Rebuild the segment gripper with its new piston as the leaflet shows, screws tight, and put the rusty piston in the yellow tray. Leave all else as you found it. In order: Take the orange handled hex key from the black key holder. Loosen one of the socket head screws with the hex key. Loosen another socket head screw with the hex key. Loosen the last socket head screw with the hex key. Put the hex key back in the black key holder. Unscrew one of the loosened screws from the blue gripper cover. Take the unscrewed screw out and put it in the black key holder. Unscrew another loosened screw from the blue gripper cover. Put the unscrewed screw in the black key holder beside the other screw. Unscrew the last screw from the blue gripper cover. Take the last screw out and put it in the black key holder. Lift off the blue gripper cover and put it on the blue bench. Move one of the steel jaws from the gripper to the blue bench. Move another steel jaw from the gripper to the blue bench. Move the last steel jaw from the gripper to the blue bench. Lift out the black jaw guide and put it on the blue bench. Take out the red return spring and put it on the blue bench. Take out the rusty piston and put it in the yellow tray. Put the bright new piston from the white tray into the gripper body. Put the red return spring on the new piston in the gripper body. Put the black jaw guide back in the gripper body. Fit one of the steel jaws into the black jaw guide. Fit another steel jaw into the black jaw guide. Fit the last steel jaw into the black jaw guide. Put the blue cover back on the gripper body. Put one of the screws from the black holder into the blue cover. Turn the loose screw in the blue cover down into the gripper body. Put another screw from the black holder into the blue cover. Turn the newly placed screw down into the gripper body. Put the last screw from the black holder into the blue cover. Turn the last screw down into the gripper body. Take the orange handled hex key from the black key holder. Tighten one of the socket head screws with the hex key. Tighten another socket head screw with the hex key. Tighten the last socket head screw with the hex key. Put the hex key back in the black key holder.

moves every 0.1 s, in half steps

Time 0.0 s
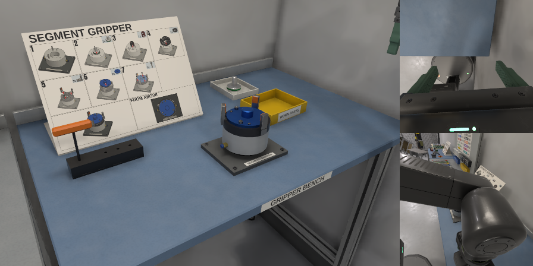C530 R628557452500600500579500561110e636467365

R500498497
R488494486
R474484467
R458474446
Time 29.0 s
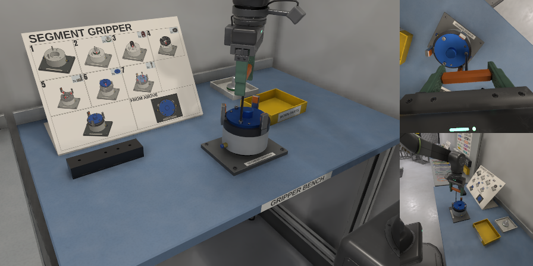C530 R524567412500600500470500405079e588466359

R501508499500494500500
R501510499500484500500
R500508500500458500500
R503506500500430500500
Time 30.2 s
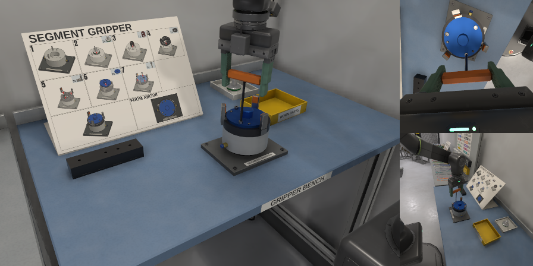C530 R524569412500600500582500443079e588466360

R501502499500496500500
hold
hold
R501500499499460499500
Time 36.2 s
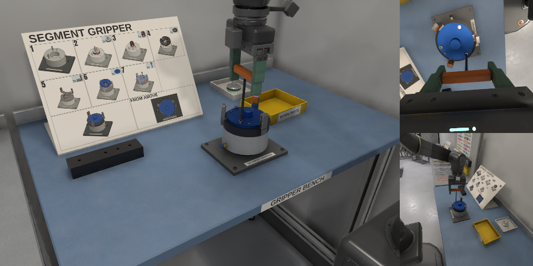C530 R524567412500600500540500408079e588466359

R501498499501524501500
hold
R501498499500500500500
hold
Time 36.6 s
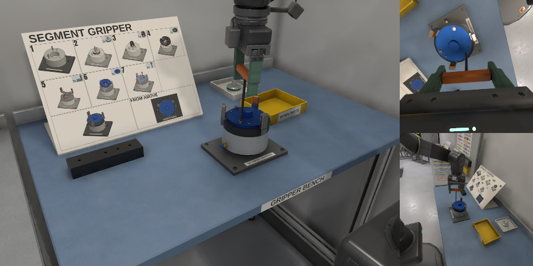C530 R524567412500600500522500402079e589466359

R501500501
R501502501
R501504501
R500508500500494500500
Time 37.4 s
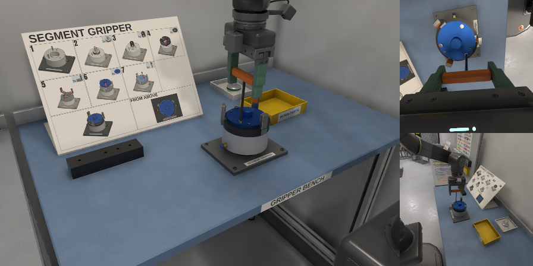C530 R524568412500600500548500412079e587466360

R501500501500390500500
R501500501500390500500
R503500500500390500500
R500500500501390499500
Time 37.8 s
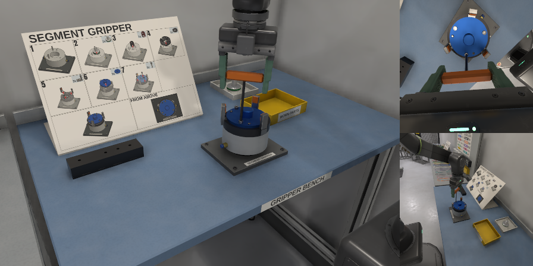C530 R524568412500600500599500485079e587466360

R500500500501390499500
R501500501500390500500
R501500501500390500500
R500500500500390500500
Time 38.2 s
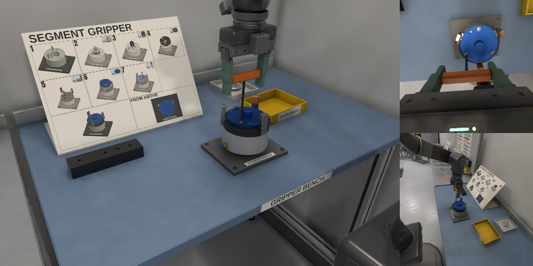C530 R524568412500600500579500562079e587466360

R500500500503390500500
R501500499501390501500
R501500499500390500500
R500500500500390500500
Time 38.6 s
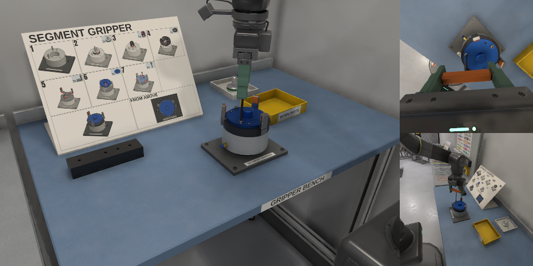C530 R524568412500600500508500600079e587466360

R500500500500390500500
R501500499500390500500
R503500500501390501500
R503500500501390501500
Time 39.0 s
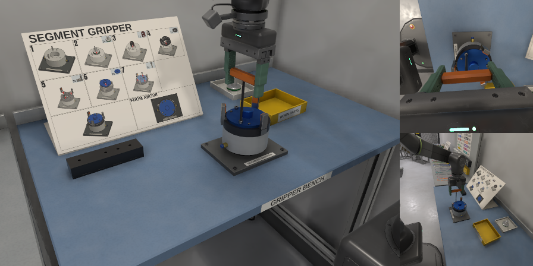C530 R524568412500600500433500574079e587466360

R503500500500390500500
R503500500500390500500
R503500500500390500500
R503500500500390500500
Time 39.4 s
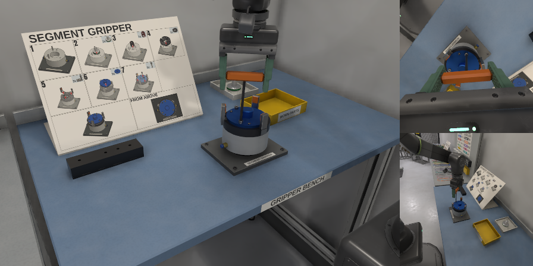C530 R524568412500600500400500501079e588466360

R501500499500388500500
R501500499500388500500
R501500499500398500500
R501500499500436500500
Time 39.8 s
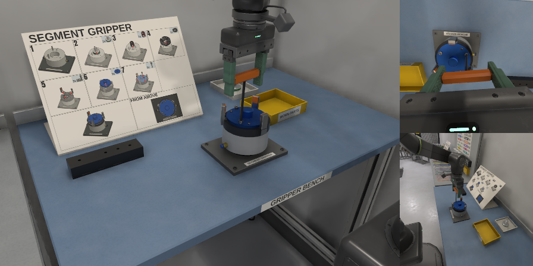C530 R524568412500600500430500429079e587466360

hold
hold
hold
R501490499500512500500
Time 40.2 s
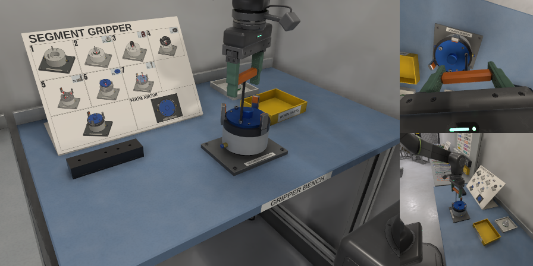C530 R524568412500600500437500422079e588466360

R501482499500528500500
R503480500499554501500
R503484503499580501500
R506488503500596500500
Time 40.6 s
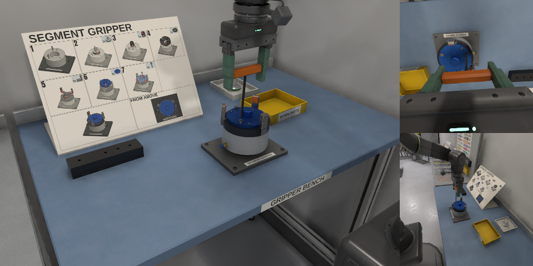C530 R524565412500600500413499451079e589466359

R509490503501604499500
R511490505500606500500
R511490505500606500500
R511492505500608500500
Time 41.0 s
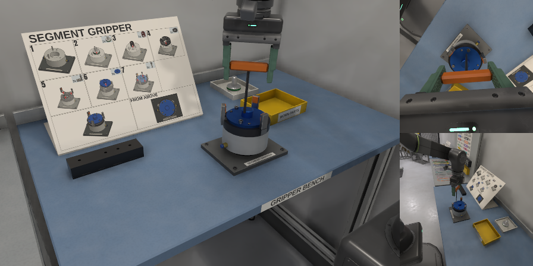C530 R526563413500600500402500517079e591466359

R511494505500608500500
R513496507500608500500
R513496507500608500500
R513496507500608500500
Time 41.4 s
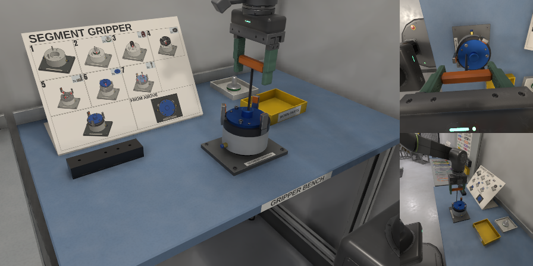C530 R529562414500600500453500588079e592466358

R513496507500608500500
R513496507500608500500
R514496505500608500500
R513498504500608500500
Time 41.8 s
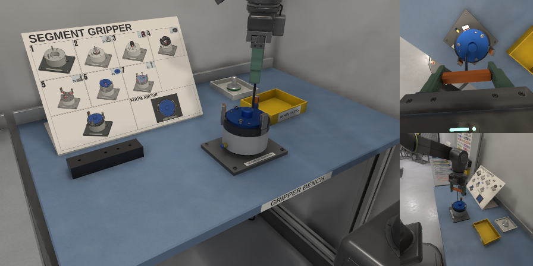C530 R531561416500600500531500595079e593465358

R511498505500608500500
R512498508500608500500
R513498507500608500500
R511500505500608500500
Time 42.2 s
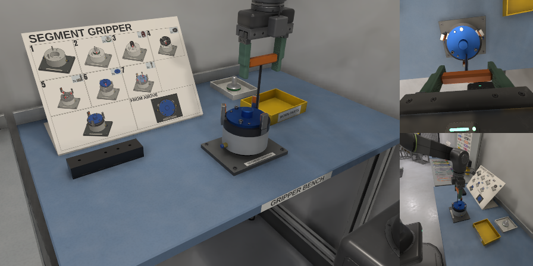C530 R533561417500600500585500552079e594465358

R511502505500606500500
R512502508500606500500
R513500507501608501500
R511500505501608501500
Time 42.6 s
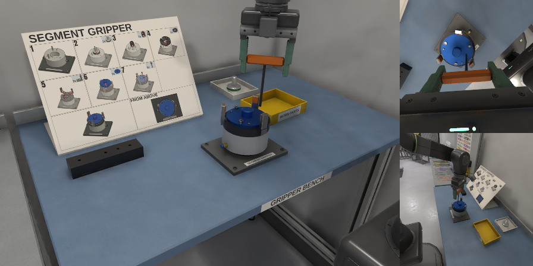C530 R535562419500600500597500475079e595465358

R511502505500608500500
R511504505500608500500
R511504505500608500500
R511504505501608501500
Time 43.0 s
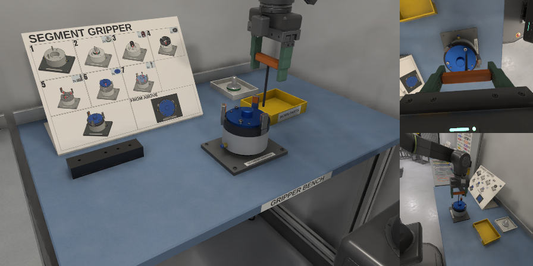C530 R538562420500600500549500413079e595465358

R509506505501606501500
R507508504500600500500
R506510503500590500500
R504514501500560500500
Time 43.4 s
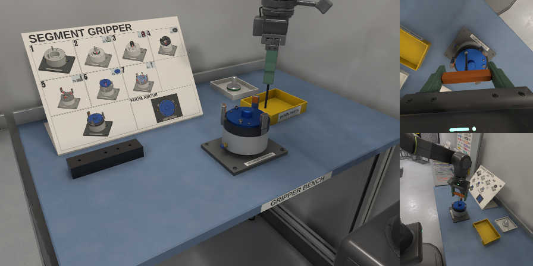C530 R540564421500600500468500405079e595465359

R501516501500528500500
R500510500500510500500
hold
hold
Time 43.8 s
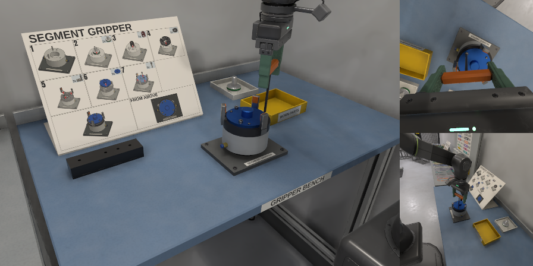C530 R540567421500600500455500411079e594465360

hold
R500502500
R500506500
R501510499500496500500
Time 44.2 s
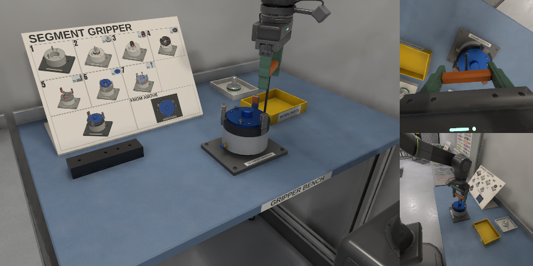C530 R539568421500600500456500410079e593465360

R501510499500484500500
R501506499500456500500
R501502499500432500500
R501502499500418500500
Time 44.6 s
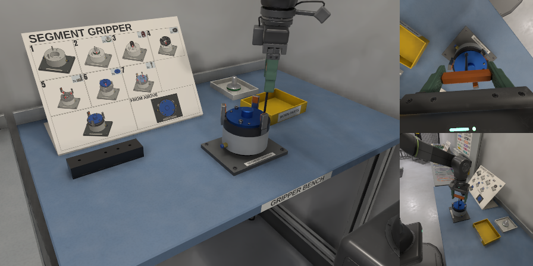C530 R539569421500600500491500400079e593465360

R501502499500416500500
R503502500499416499500
R501502501499416499500
R501502501499414499500
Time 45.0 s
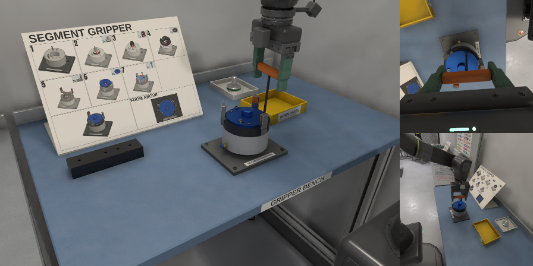C530 R539569421500600500544500410079e593466360

R501502499500420500500
R501502499500450500500
hold
hold
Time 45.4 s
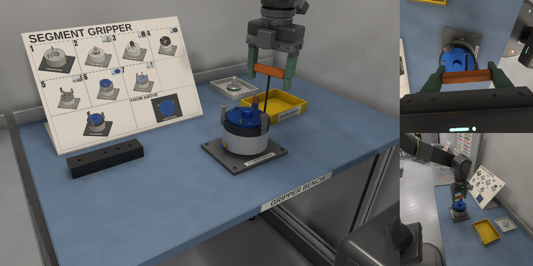C530 R539569422500600500575500433079e593466360

hold
R501502501500458500500
R500502500500414500500
R500502500500398500500
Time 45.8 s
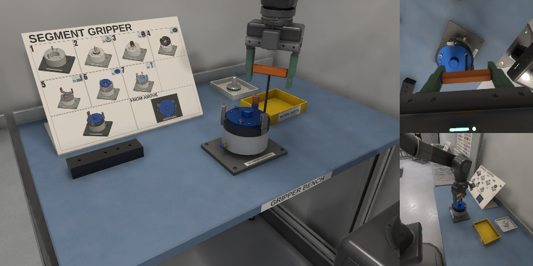C530 R539569422500600500591500459079e593466360

R500502500501398499500
R500502500500396500500
R500502500500396500500
R500502500500396500500
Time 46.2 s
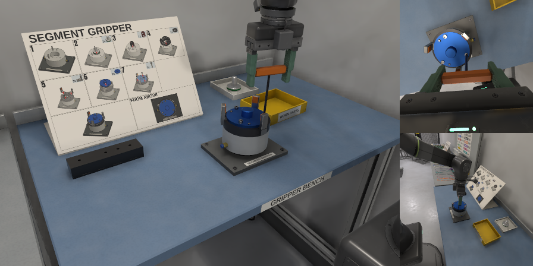C530 R539569422500600500591500543079e593466360

R500502500501396499500
R500502500501396499500
R500502500500398500500
R500502500500398500500
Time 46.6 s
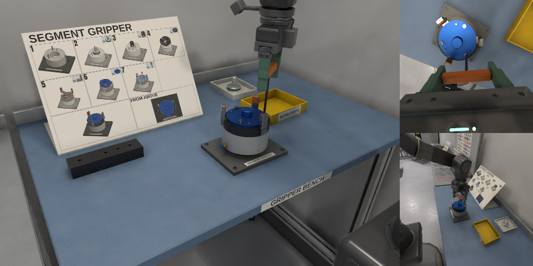C530 R539568421500600500544500590079e593466361

R501502499500396500500
R501502499500396500500
R501502499500396500500
R501502499500396500500
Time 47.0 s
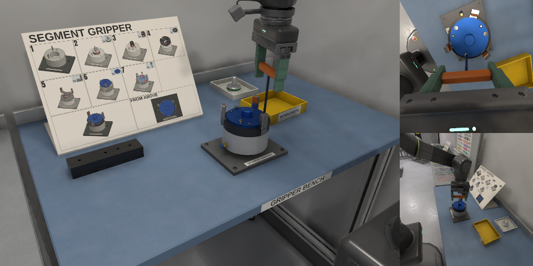C530 R539568421500600500461500592079e593466360

R501502499500396500500
R503502500500396500500
R503502500500396500500
R503500500500398500500
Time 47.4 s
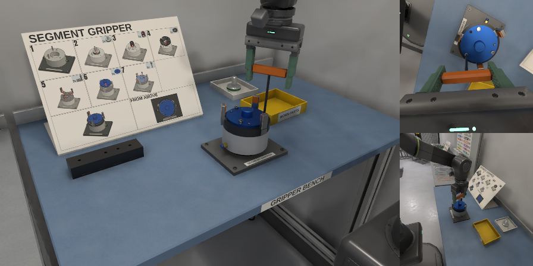C530 R539568421500600499408500539079e593466360

R503500500501398499500
R501500499503396500500
R503500500500396500500
R503502500500398500500
